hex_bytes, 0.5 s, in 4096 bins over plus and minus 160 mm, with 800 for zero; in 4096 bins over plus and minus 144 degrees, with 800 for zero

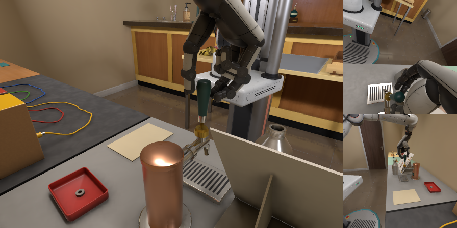R 66 151 419, -30 95 -7, 93 31 22, 40, tips 21 36 176, 33 96 178, 8 97 178, -14 58 94, -31 55 85. Base. Camera 415, -1 45 89, 100 2 0

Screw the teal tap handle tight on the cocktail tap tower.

800800800800800800D428028348038007907F480C7A67FE800800800800800800800800800
